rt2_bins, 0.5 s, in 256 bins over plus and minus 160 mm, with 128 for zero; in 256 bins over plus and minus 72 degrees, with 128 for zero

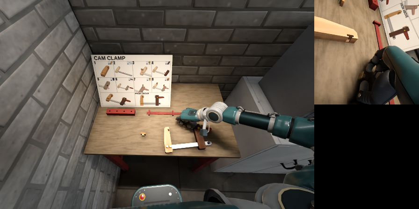R 433 -187 12, 0 0 -100, 56 83 0, 12, tips 18 27 107, 18 64 108, 7 43 74, -10 40 66, -21 39 59. Base. Head -5 55. Camera 124 -11 676, 57 -4 -82, -8 -100 0

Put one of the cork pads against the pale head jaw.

0 128 128 139 128 128 128 228 129 129 127 128 127 128 128 128 124 128 128 125 128 129 125 128 128 128 128 128
